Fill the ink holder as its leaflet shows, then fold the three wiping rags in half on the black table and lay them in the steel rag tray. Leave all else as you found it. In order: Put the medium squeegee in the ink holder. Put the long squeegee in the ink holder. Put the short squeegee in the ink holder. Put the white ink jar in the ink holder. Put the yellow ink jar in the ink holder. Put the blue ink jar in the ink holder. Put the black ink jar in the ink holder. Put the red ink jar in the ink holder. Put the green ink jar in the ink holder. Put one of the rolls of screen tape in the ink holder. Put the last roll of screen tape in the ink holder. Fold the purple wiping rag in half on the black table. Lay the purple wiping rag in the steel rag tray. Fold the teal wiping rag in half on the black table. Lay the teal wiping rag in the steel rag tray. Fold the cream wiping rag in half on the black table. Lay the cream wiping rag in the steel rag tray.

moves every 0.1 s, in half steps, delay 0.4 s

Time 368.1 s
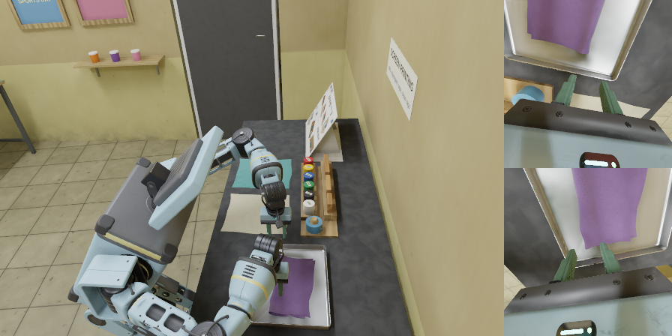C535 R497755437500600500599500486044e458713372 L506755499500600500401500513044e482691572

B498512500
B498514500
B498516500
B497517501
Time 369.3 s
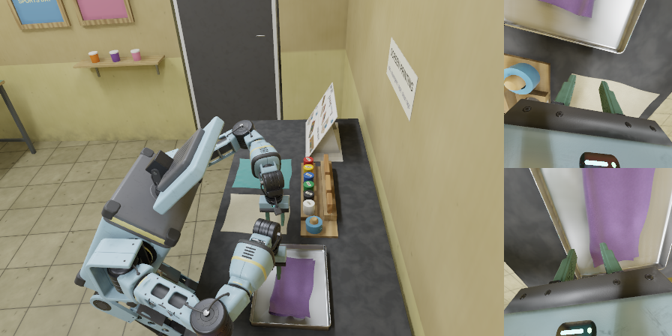C535 R497755455500600500599500486044e458713390 L506755517500600500401500513044e481691590

B495532500
B494534500
B494535501
B494536501
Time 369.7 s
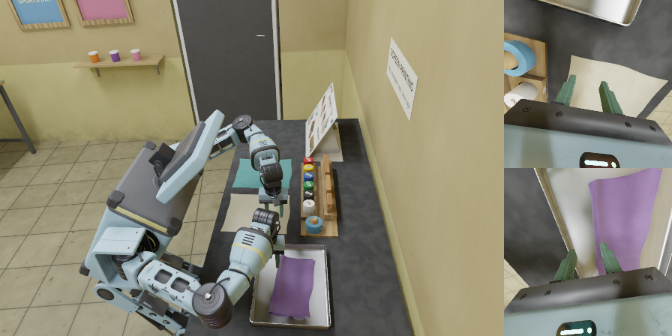C535 R497755467500600500599500487044e458713402 L505755530500600500401500513044e481691603

B494537500
B494537500
B494538501
B494539501
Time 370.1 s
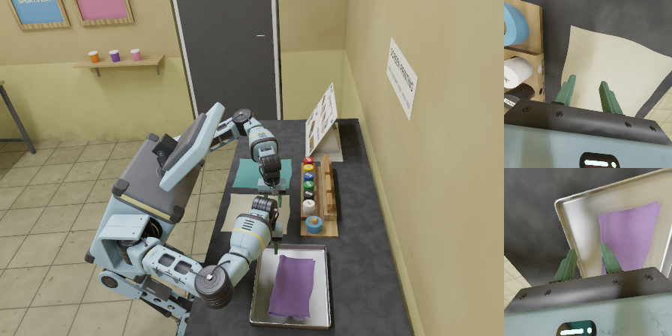C535 R497755483500600500599500487044e457713417 L505755545500600500401500513044e480691618

B494539500
B493539500
B493540501
B493540501
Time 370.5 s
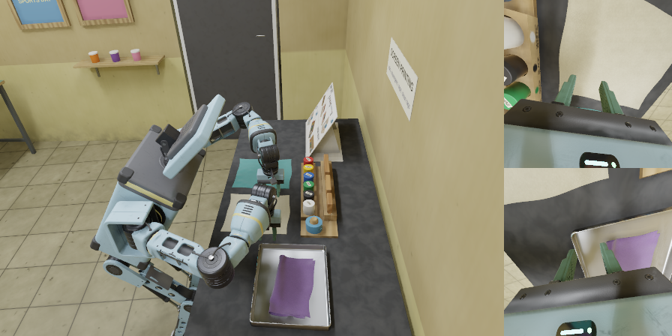C535 R496755499500600500599500487044e457713434 L505755562500600500401500512044e480691635

B494540500
B494540500
B494539501
B493539501
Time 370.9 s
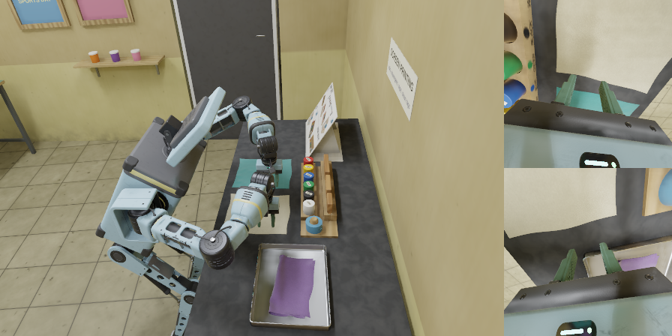C535 R496755517500600500599500487044e457713452 L504755580500600500401500512044e479691653

B493538500
B494538500
B494537501
B494536501
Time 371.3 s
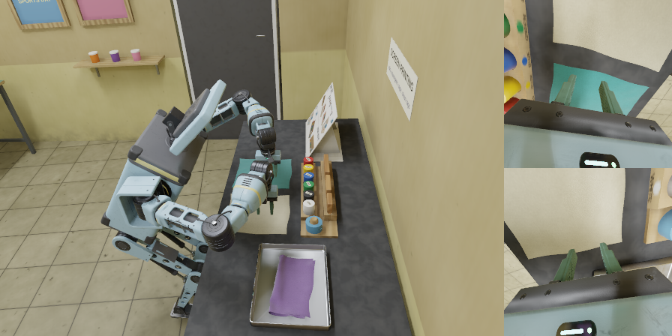C535 R496755533500600500599500487044e457713470 L504755596500600500401500512044e479691671

B494535500
B495534500
B495533500
B495532501
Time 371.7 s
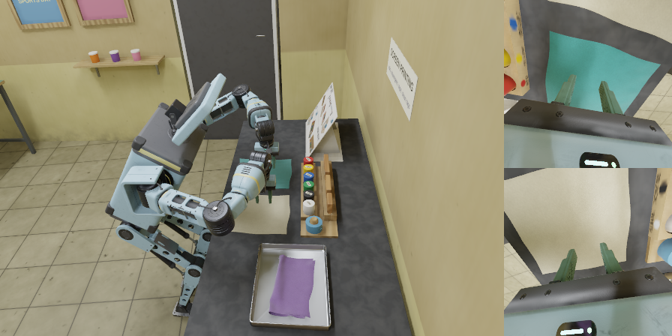C535 R495755551500600500599500487044e456713488 L503755613500600500401500512044e478691688

B495531501
B495529500
B495527500
B496526500
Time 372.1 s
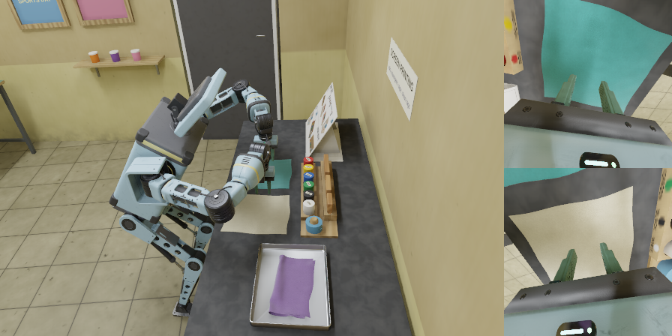C535 R495755568500600500599500487044e456713503 L503755631500600500401500512044e478691704

B496524500
B496522500
B497521501
B497519501
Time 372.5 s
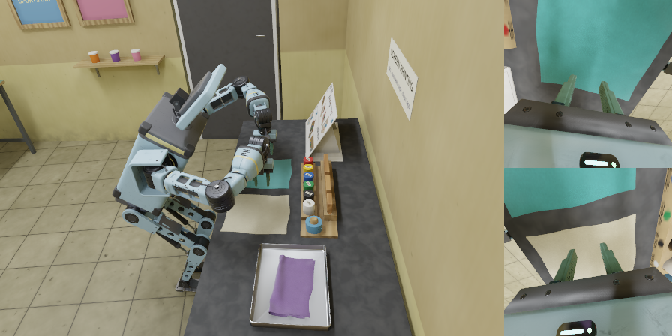C535 R495755582500600500599500488044e456713516 L502755644500600500401500512044e477691717

B497516500
B497514500
B498513500
B499511500
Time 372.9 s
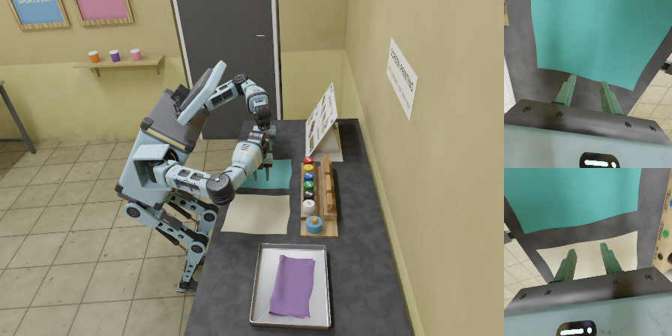C535 R494755592500600500599500488044e456713527 L502755655500600500401500512044e477691727

B499508500
B499506500
B499504500
hold
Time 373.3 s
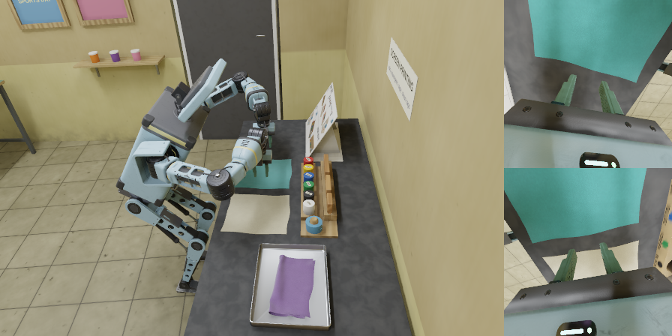C535 R494755599500600500599500488044e455713534 L501755661500600500401500512044e476691734

hold
hold
R500504500 L499504496
R500510502 L501510494
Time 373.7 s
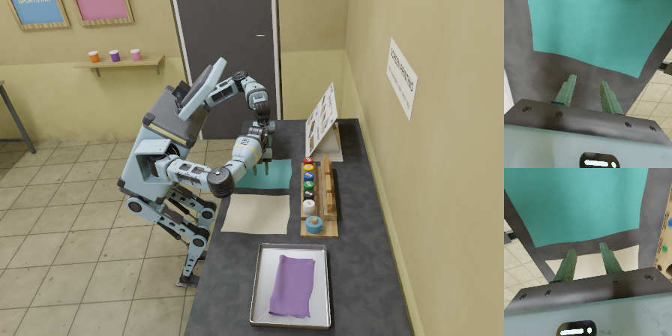C535 R494755602500600500599500488044e455713536 L502755664500600500401500512044e476691737

R503520506 L502520488
R503528508 L504526481500502500500
R503534506500502500500 L503532479
R503538506 L505536477
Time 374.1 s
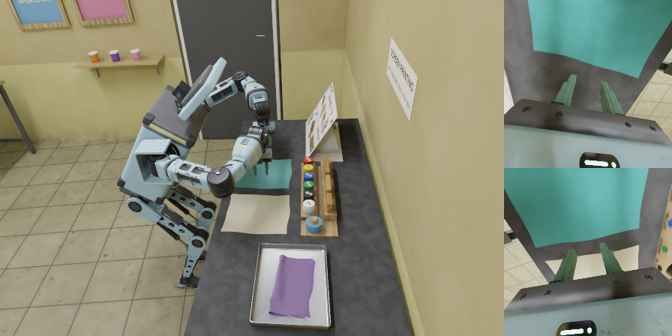C535 R494755602500600500599500488044e455713536 L502755664500600500401500512044e477691737

R501536506 L505538479
R499532506 L502536484500502500500
R499528504 L500530488
R500524502 L501526492
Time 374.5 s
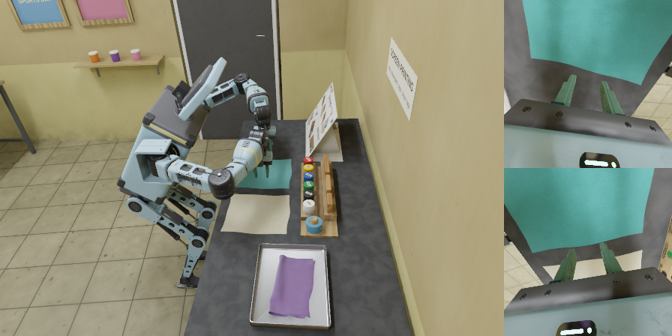C535 R495761603500600500599500487044e456716537 L502760661500600500401500513044e479694733

R500520500 L501522496
R500516500 L500518498
R500510498 L500512498
R502506498 L500508498
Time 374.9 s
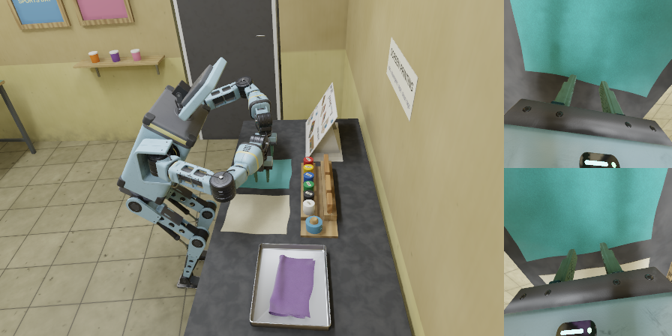C535 R495768604500600500599500487044e456720538 L503768657500600501401499513044e481698729

R502504500
hold
hold
hold
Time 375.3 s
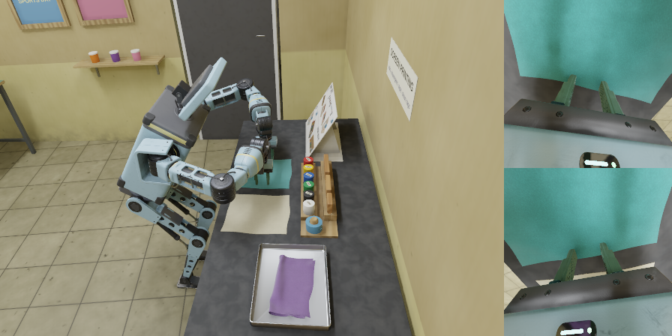C535 R495772604500600500599500487044e456722538 L503772656500600501401500513044e482700728

R498502500
R498504500 L500504502
R500508500 L502508502
R500508500 L502508500
R500508500 L500508500
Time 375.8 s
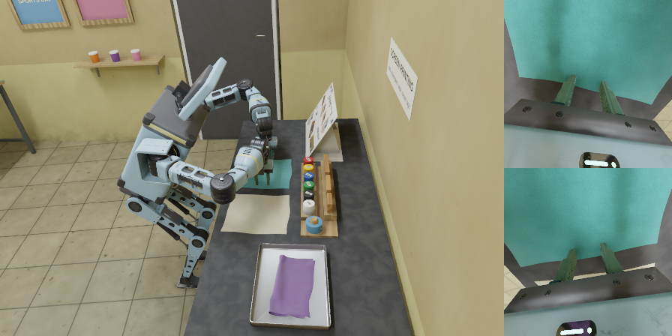C535 R495772604500600500599500487044e456722538 L503773656500600500401500513044e482701728

R500508500 L500508500
R500508500 L500508500
R500506500 L500508500
R500508500 L500508500
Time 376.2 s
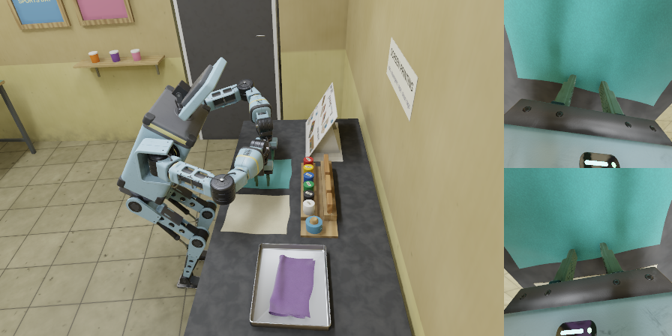C535 R495774604500600500599500487044e456723538 L503774656500600500401500513044e482701728

hold
hold
hold
hold
hold
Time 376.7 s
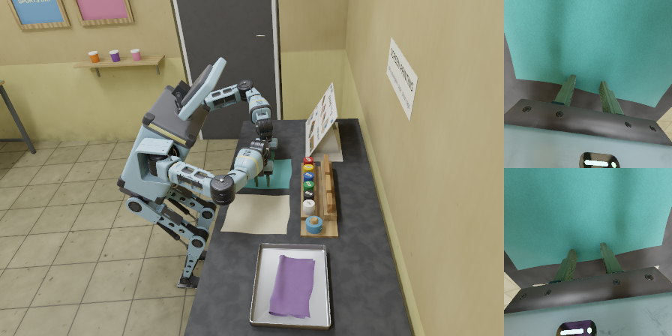C535 R495775604500600500599500487044e456724538 L503775656500600500401500513044e482702728

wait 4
R500508500500500500496 L500508500500500500496
hold
hold
R502508500500500500497
R502508500500500500494 L500506500500500500495
hold
L502508500500500500497
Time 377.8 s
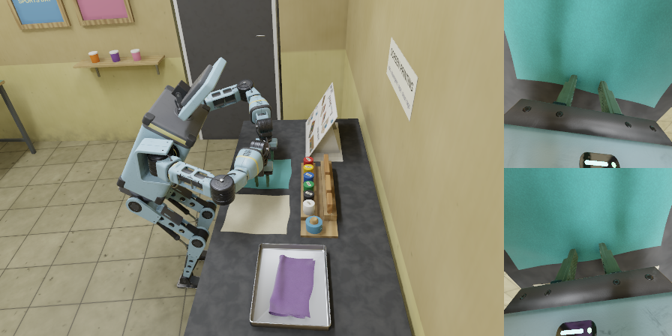C535 R494775604500600500599500487041e456724538 L503775656500600501401500513041e482702728

R502506498
R502506498502500500495 L502508500500500500497
R502508500
hold
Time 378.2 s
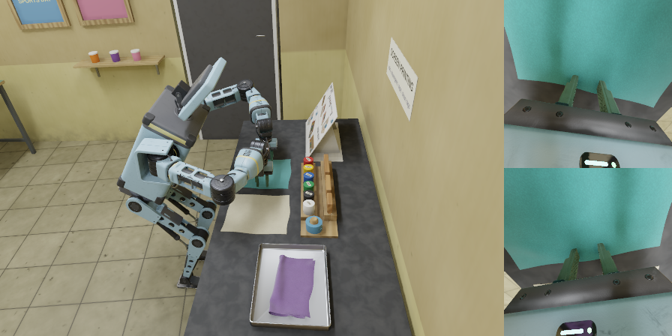C535 R494775604500600500599500487035e456724538 L503775656500600501401500513034e482702728

hold
R502508500500500500495 L502508500498500500494
hold
hold
hold
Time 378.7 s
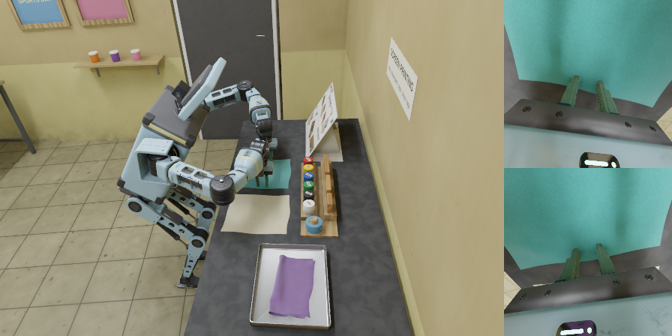C535 R494775604500600500599500487031e455724538 L503775656500600501401500513032e482702728

R502508500500500500495 L502506502500500500495
hold
L502508502
hold
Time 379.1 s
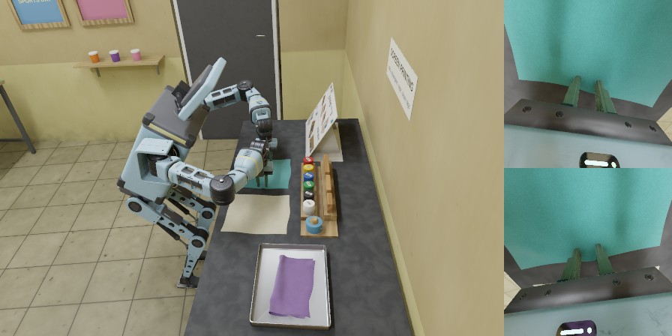C535 R494775604500600500599500487027e456724538 L503775656500600500401500513027e482702728

R502508500500500500495 L502508502502500500495
hold
hold
hold
R502508500500500500494 L502508500500500502495
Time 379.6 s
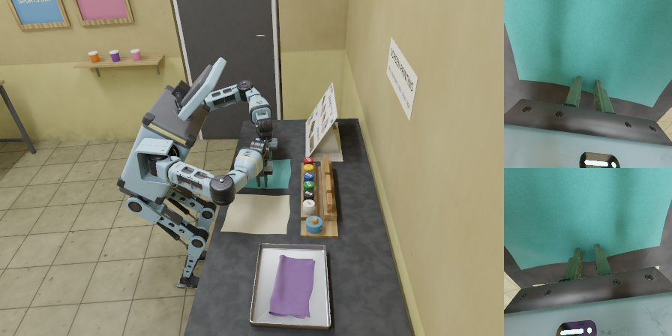C535 R494775604500600500599500487019e456724538 L503775656500600500401500514019e482702728

hold
hold
hold
R502506498500500500495 L500508502500500500495
hold
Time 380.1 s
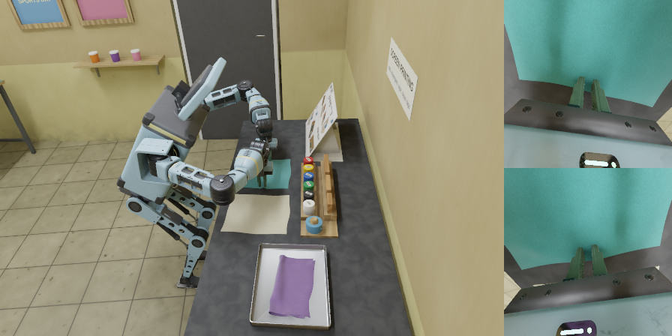C535 R494775605500600500599500487014e456724538 L503775656500600500401500514014e482702728

R502508500500500500497
hold
L500508502500500500497
hold
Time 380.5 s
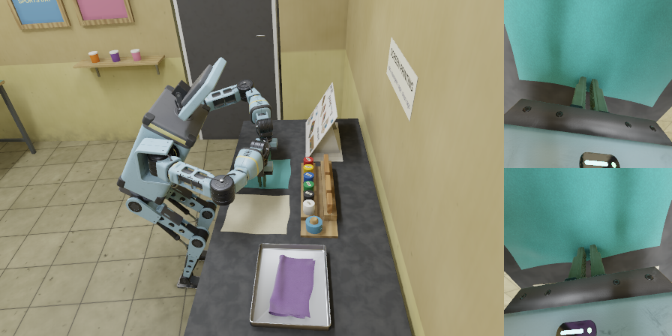C535 R495775604500600500599500487010e456724538 L503775656500600500401500514009e482702728

R502502500 L502502500
hold
hold
hold
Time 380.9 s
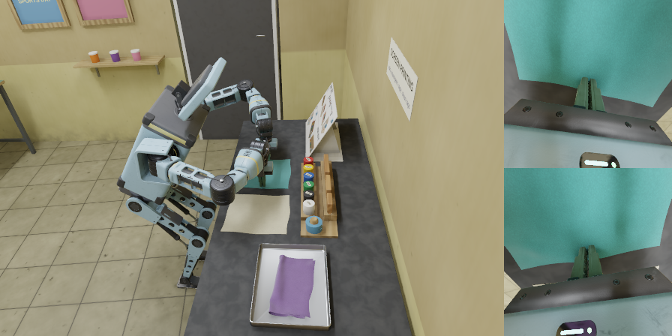C535 R495775604500600500599500487004e456724538 L503775656500600500401500514003e482702728

hold
R500498500500500500495 L500498500500500500495
R500494498500500500506 L500494502500500500507
R502492498 L500490502
R500492498500500500523 L498490500498500500522
R500494498 L498494500
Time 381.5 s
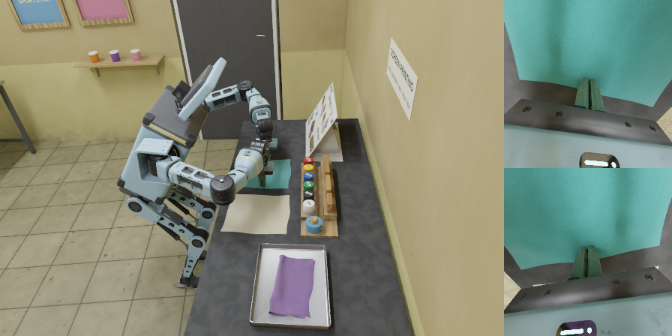C535 R495775604500600500599500487004e456724538 L503775656500600500401500514002e482702728

L500498500
hold
R502500500500500500519 L500500500500500500520
hold
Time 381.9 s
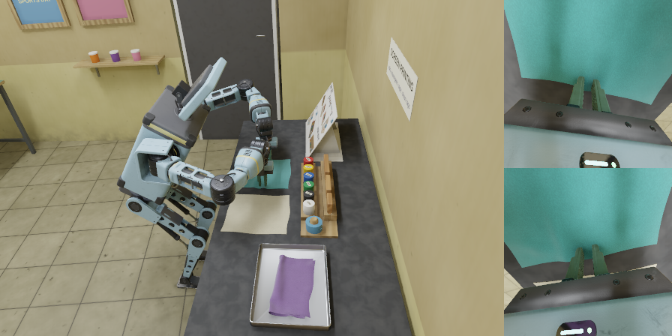C535 R495773604500600500599500487024e456723538 L503773656500600500401500513022e482701729

R500500500
hold
R500500500500500500521 L500500500500500500520
hold
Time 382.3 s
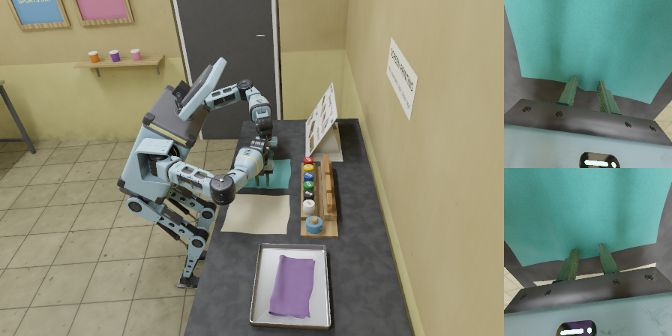C535 R495773604500600500599500487044e455723537 L503773656500600500401500514043e481701729

R500498500 L500498500
hold
R500500498500500500510 L500500500500500500511
hold
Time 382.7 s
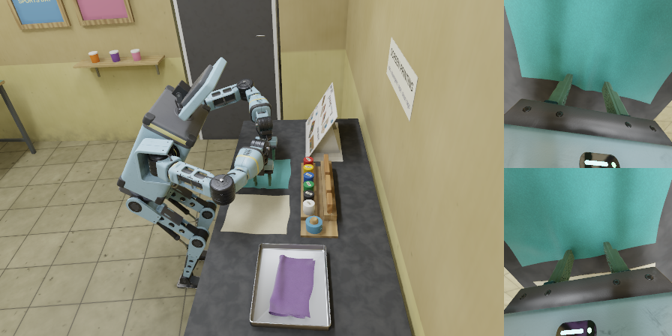C535 R495773604500600500599500487063e455723537 L503773656500600500401500514063e481701729

hold
L498500500
hold
hold
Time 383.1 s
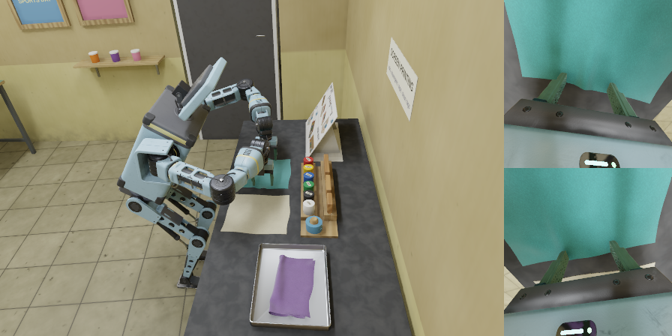C535 R495773604500600500599500487080e455723537 L503772656500600499401500514080e481701729

hold
R498502502 L500502502
R498504502 L500504502
R498506502 L500508502
R500508502 L500508502
R500508502 L500508502
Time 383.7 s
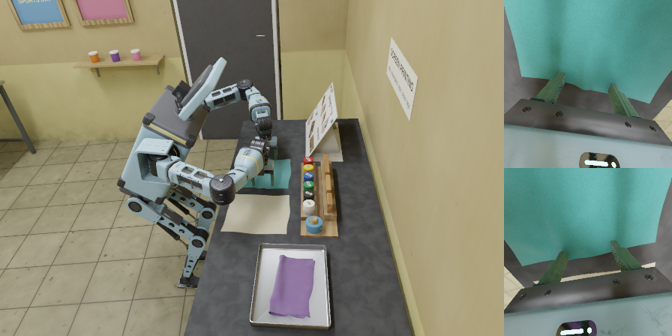C535 R495773603500600500599500487080e455723537 L503772656500600500401500514080e481701729

R500508500 L500508502
R500508500 L500508500
R500508500 L500506500
L500508500
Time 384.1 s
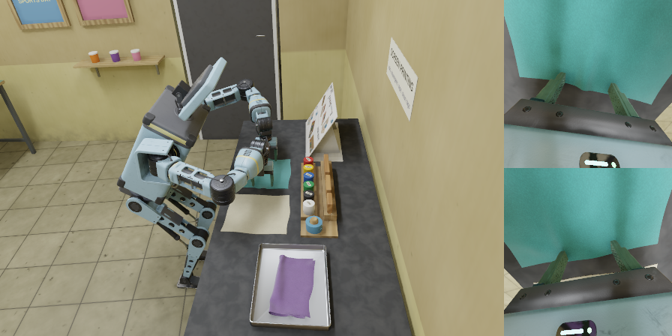C535 R495774604500600500599500487080e455724538 L503774657500600500401500514080e481702730

hold
hold
hold
hold
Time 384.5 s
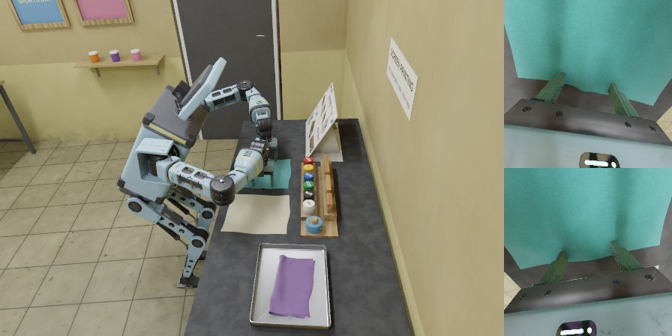C535 R495775604500600500599500487080e455724538 L503775657500600499401500513080e482702730

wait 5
R500508500500500500495 L500508500500500500495
hold
L500506500
hold
R500508498500500500494 L500508500500500500494
hold
hold
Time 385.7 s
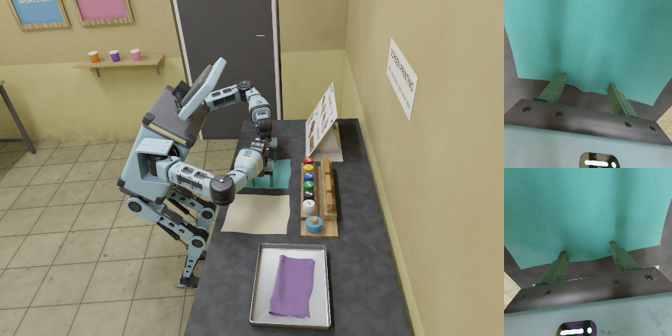C535 R495775604500600500599500487076e456724538 L503775657500600500401500513076e482702730

hold
R500508500500500500494 L500508500500500500494
hold
hold
